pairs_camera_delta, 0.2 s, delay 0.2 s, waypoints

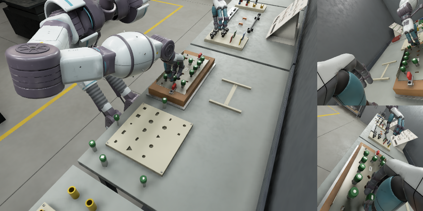R 75 -145 1025, 4 71 70, 63 -57 53, 13, tips 21 41 153, 34 73 154, 9 77 154. L 358 -474 1225, 7 93 37, -14 -35 92, 50, tips 21 -23 154, 30 -93 154, 6 -93 154. Base. Camera 1567, 0 -70 -71

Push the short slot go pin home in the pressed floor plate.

R: position x=+1 y=+6 z=+8 rotation rx=+0.1 ry=+0.0 rz=-0.1 grip=-13 thumb thumb_x=+1 thumb_y=+12 thumb_z=-4 index index_x=-1 index_y=-5 index_z=-2 middle middle_x=-1 middle_y=-7 middle_z=-3 | L: position x=+0 y=+0 z=+0 rotation rx=+0.1 ry=+0.1 rz=+0.4 grip=-1 thumb thumb_x=+0 thumb_y=+0 thumb_z=+0 | base forward=+0 left=+0 turn_left=+0.0
